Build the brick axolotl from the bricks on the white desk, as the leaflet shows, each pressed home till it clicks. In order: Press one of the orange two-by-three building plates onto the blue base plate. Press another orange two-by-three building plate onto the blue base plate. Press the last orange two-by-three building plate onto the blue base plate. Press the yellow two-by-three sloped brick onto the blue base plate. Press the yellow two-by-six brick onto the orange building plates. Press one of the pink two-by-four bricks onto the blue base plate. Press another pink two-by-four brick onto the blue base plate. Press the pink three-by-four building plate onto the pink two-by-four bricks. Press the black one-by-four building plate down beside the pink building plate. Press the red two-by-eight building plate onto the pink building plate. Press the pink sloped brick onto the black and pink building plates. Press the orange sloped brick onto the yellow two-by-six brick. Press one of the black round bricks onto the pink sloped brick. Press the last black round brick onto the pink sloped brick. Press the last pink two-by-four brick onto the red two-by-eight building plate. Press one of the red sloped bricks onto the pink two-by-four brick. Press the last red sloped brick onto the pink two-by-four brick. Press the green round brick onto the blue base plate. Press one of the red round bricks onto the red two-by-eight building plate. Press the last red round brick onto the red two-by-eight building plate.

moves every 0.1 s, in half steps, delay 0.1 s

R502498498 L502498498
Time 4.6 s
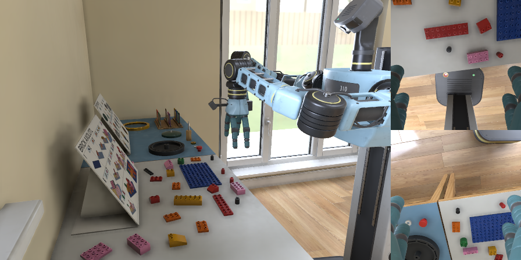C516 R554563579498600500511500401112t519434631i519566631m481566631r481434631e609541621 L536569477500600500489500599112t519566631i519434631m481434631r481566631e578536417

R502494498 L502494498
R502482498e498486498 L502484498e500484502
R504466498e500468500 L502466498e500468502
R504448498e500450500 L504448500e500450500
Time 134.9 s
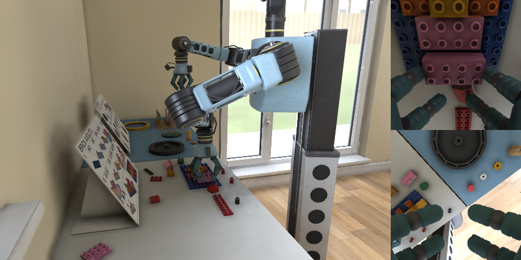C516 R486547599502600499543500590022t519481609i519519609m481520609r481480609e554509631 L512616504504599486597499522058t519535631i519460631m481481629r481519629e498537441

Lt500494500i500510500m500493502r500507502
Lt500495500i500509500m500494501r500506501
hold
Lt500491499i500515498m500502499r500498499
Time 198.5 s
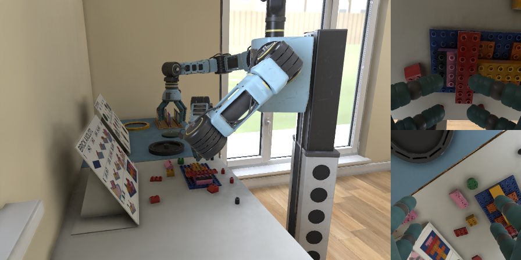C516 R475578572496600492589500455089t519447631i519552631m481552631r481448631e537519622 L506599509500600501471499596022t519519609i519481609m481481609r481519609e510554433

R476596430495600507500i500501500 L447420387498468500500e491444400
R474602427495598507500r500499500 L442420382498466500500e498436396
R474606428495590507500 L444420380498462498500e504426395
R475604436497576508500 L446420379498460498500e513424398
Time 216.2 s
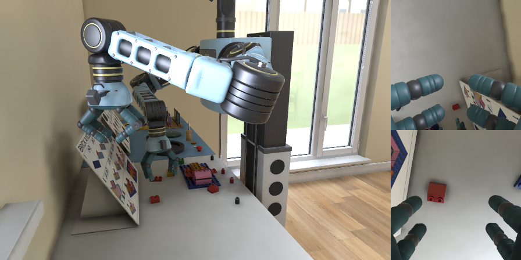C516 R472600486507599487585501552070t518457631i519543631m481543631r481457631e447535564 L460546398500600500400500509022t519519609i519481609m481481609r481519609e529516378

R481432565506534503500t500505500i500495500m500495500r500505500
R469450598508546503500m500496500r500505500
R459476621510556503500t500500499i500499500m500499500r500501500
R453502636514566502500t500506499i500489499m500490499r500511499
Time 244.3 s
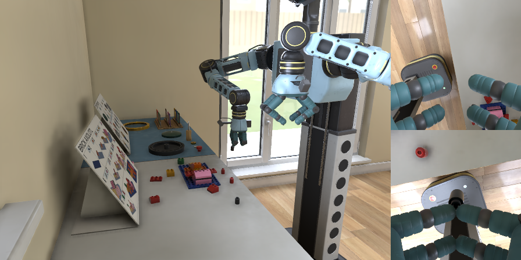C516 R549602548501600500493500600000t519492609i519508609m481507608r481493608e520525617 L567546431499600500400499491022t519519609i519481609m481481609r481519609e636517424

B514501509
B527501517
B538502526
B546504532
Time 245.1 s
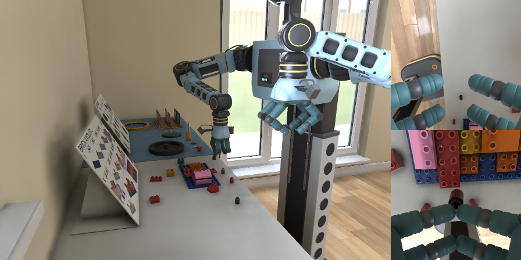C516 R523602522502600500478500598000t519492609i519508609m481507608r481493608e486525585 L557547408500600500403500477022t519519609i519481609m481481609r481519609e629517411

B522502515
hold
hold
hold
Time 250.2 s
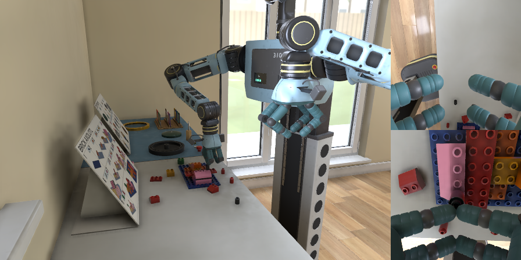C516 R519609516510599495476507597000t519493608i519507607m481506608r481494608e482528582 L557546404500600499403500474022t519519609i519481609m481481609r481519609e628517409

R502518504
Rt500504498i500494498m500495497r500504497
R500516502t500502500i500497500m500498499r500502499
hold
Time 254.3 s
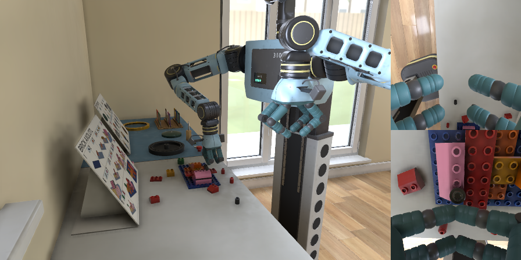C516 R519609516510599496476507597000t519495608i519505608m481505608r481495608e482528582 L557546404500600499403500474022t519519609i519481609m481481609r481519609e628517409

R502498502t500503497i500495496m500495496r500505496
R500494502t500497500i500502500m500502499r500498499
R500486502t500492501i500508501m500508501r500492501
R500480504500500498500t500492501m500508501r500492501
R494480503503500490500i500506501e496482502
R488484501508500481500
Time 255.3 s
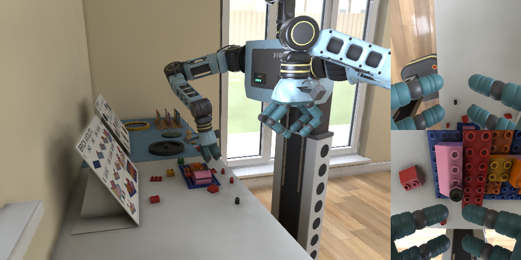C516 R517605516525597501477505597011t519486609i519513609m481514609r481486609e481525583 L557546404500600499403500474022t519519609i519481609m481481609r481519609e628516409

R488494499508498479500
hold
hold
hold
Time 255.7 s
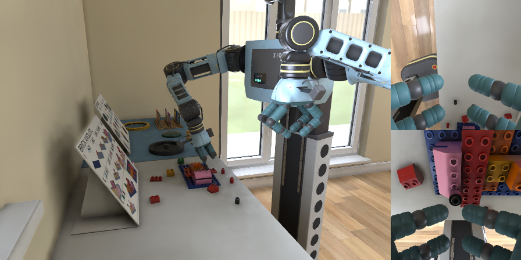C516 R515604515535593506476503597011t519486609i519513609m481514609r481486609e481525582 L557546404500600499403500474022t519519609i519481609m481481609r481519609e628516409

hold
R502504502498500500500t500501500r500501500
R504508502t500502499i500497499m500497499r500503499
R506514501t500503500i500498500m500498500r500502500
R506516501t500501499i500498499m500497499r500502499
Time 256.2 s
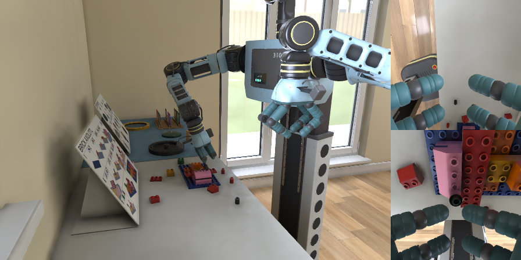C516 R515605515535593505476504597009t519487609i519512609m481513609r481487609e481526582 L557546404500600499403500474022t519519609i519481609m481481609r481519609e628516409

R506516501t500500501i500500501m500500501r500500501
R504512502t500500501m500500501
Rr500500501
Rt500501500
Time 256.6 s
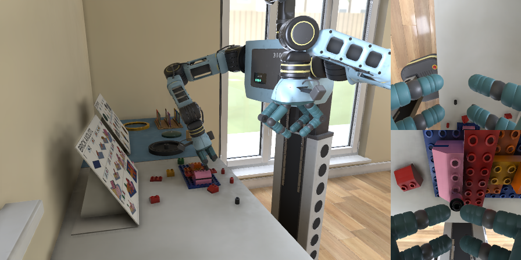C516 R516607515535593505476504597008t519488609i519512609m481512609r481488609e482527581 L557546404500600499403500474022t519519609i519481609m481481609r481519609e628516409

Rr500501500
R500500502t500505500i500495500m500495500r500505500
R502502502t500505500r500505500
Rt500505500i500495500m500494500r500505500
Rm500497499
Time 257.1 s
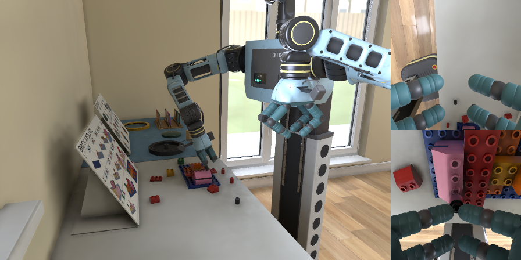C516 R516608515535593505476504597000t519492609i519508609m481508610r481492610e482527581 L557546404500600499403500474022t519519609i519481609m481481609r481519609e628516409

Rt500502499i500497498m500498498r500502498
Rt500503497i500495496m500497496r500503496
Rm500497497
Rt500504497i500494496m500496497r500504497
Rr500504498
R500496500
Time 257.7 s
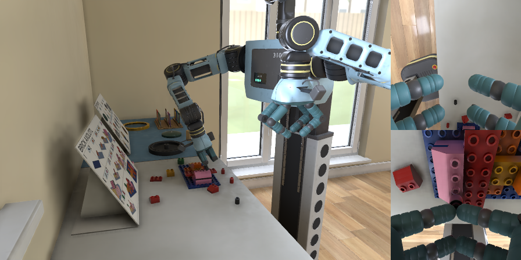C516 R516608515535593505476504597000t519493609i519508610m481506608r481494608e482527581 L557546404500600499403500474022t519519609i519481609m481481609r481519609e628516409

R498490500
R496484500
R498486502499500508500
R504494502498500520500
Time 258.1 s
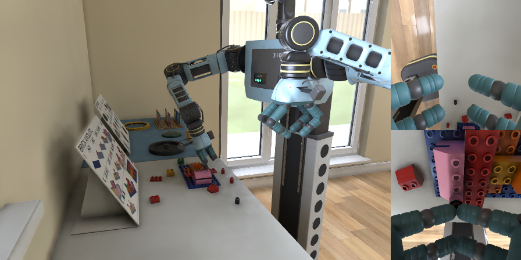C516 R515606515534594505476504597000t519493609i519508610m481506608r481494608e482526582 L557546404500600499403500474022t519519609i519481609m481481609r481519609e628516409

R512502503495500531500
R516506502494500537500
R519508504494500539500
R519506504494500539500
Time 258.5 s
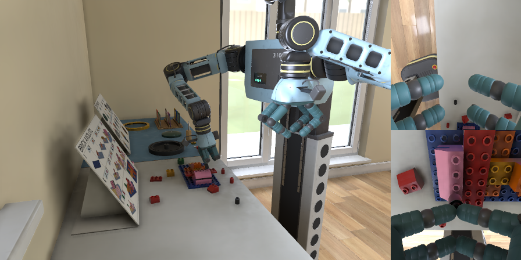C516 R517607515516599502476502597000t519493609i519509610m481506608r481494608e481526580 L557546404500600499403500474022t519519609i519481609m481481609r481519609e628516409

R514504502496500533500
hold
hold
hold
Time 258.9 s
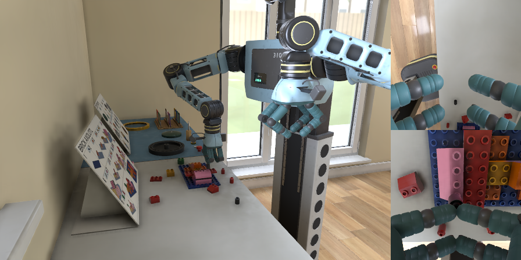C516 R518607515502600500476500597000t519493609i519509610m481506608r481494608e481527577 L557546404500600499403500474022t519519609i519481609m481481609r481519609e628516409

hold
R500502502506500501500i500493495m500496498r500504498
R498506502512500501500t500505497i500490493m500493496r500507496
R500508502512500501500t500505496i500490492m500493495r500507495
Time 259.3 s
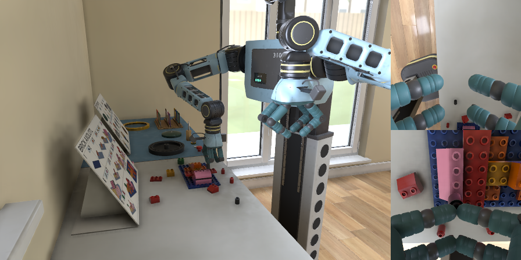C516 R518607516502600503476497597000t519493609i519509610m481506608r481494608e481527575 L557546404500600499403500474022t519519609i519481609m481481609r481519609e628516409

R502508502
R502506504
R503504506
R501504506
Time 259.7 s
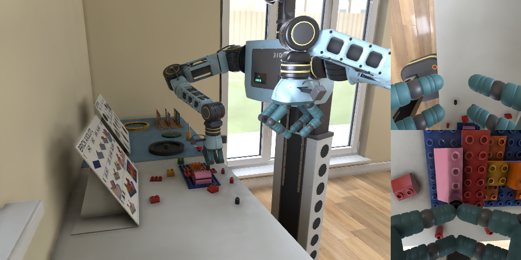C516 R518608516501600506476494597000t519493609i519508610m481506608r481495608e481528573 L557546404500600499403500474022t519519609i519481609m481481609r481519609e628516409

R499504506
R498504502
R498502500
R500502500
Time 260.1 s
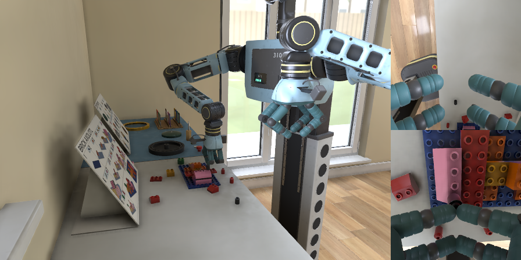C516 R518608516501600506476494597000t519493609i519508610m481506608r481495608e481528573 L557546404500600499403500474022t519519609i519481609m481481609r481519609e628516409

R502504500
R502504502
R500504504
hold
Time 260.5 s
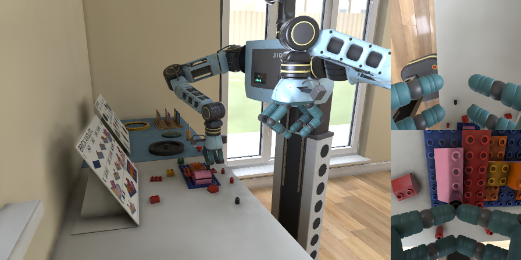C516 R518608515501600506476494597000t519492609i519508609m481506608r481495608e481528573 L557546404500600499403500474022t519519609i519481609m481481609r481519609e628517409

hold
R499502506
hold
R499502506
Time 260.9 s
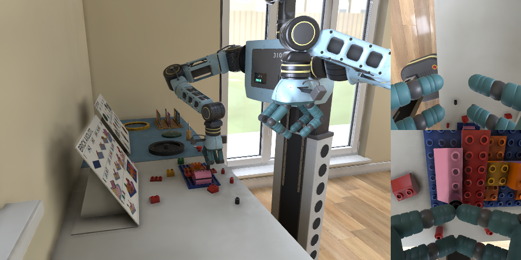C516 R518608516501600506476494597000t519492609i519508609m481506608r481495608e481528573 L557546404500600499403500474022t519519609i519481609m481481609r481519609e628517409

R499502506
hold
R502502504
R502502502
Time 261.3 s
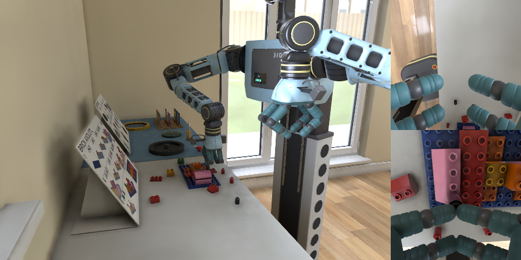C516 R518609516501600506476494597000t519493609i519508610m481506608r481495608e481528574 L557546404500600499403500474022t519519609i519481609m481481609r481519609e628517409

R502502500
hold
R500500502e498494496
hold
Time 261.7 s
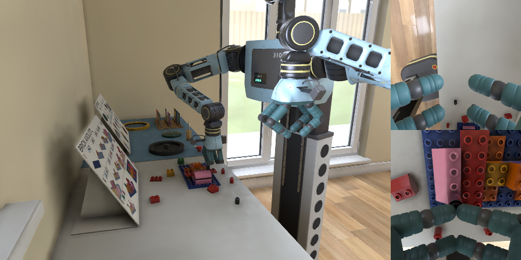C516 R518609516501600506476494597000t519492609i519508609m481506608r481495608e481528573 L557546404500600499403500474022t519519609i519481609m481481609r481519609e628517409

hold
hold
hold
R502506502t500507496i500488490m500491493r500509493
R502512502i500487489
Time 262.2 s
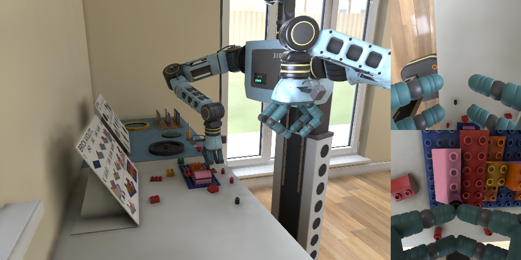C516 R518609516502600506476494597000t519492609i519508610m481506608r481495608e481527573 L557546404500600499403500474022t519519609i519481609m481481609r481519609e628517409

R502516502
R500518502m500491493
R500518504
hold
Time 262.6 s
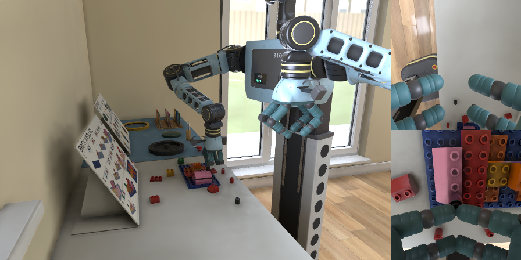C516 R518610516501600506476494597000t519493609i519508609m481505608r481495608e481528573 L557546404500600499403500474022t519519609i519481609m481481609r481519609e628517409

R498514504t500508495i500488492
hold
R500514504
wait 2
R499512506
R499506506
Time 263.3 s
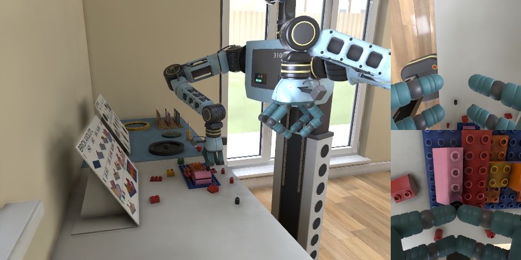C516 R518610516500600506476494597000t519493608i519509608m481505608r481495608e481528573 L557546404500600499403500474022t519519609i519481609m481481609r481519609e628517409

R499502506
R498498504
R500496504
hold
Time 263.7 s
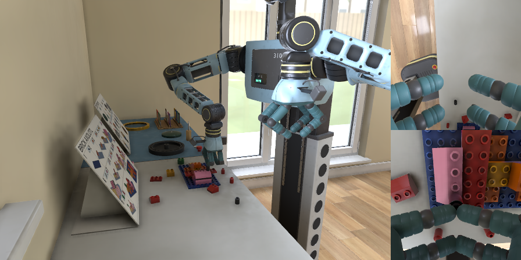C516 R518610516501600506475494597000t519493609i519509609m481505608r481495608e481528573 L557546404500600499403500474022t519519609i519481609m481481609r481519609e628517409

hold
R500498502
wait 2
R500498504494500499500t500504497i500493496m500495497r500505497
R500498504488500497500t500500499i500500499m500500501r500501500
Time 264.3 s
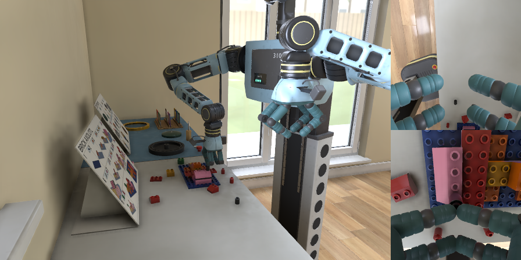C516 R518609516502600506476494597000t519493609i519508610m481505608r481495608e481528573 L557546404500600499403500474022t519519609i519481609m481481609r481519609e628517409

R500492504488500497500t500498500i500502500m500502500r500498500
R500486504t500497500i500503500m500502499r500497499
R500476502i500502500m500502499
R500466502t500495500i500505500m500506500r500494500
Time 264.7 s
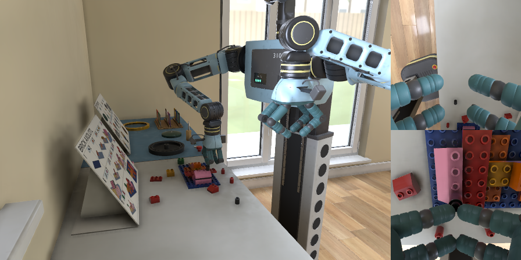C516 R518608516503600501475500597003t519491609i519510610m481508609r481492608e481527577 L557546404500600499403500474022t519519609i519481609m481481609r481519609e628517409

R502456498t500488500i500512500m500514501r500486501
R509450489500496500500
R520458464500480500500
R533474440500460500500
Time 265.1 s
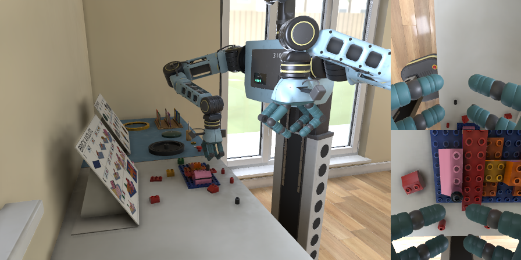C516 R519601515503600500474500597024t519480609i519520610m481519609r481480609e480524576 L557546404500600499403500474022t519519609i519481609m481481609r481519609e628517409

R539492419500440500500
R544506412498426500500e511500388
R544512412498420500500
R545516416498418500500
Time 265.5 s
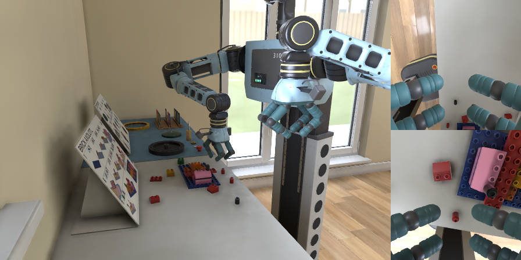C516 R525600502502600502444500583028t519478609i519522610m481522609r481478609e482524558 L557546404500600499403500474022t519519609i519481609m481481609r481519609e628517409

R547518416498416500500
R549520416496418500500
R549524418496424500500
R546530424496436500500
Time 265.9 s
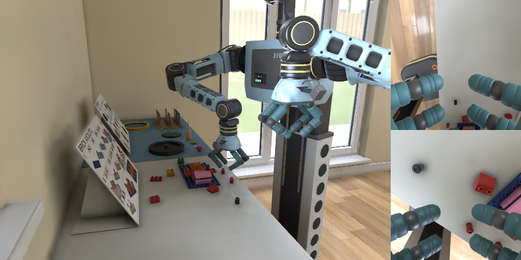C516 R533603487501600503412500548028t519478609i519522610m481522609r481478609e488525542 L557546404500600499403500474022t519519609i519481609m481481609r481519609e628517409

R534536444496456500500
R520538464496476500500
R508528483
R504516496498496500500
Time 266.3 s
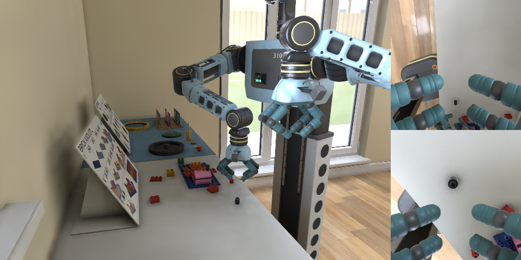C516 R539608477501600502403500525028t519478609i519522610m481522609r481478609e494528534 L557546404500600499403500474022t519519609i519481609m481481609r481519609e628517409

hold
hold
R500500502
hold
R500506502t500505500i500489500m500495500r500511500
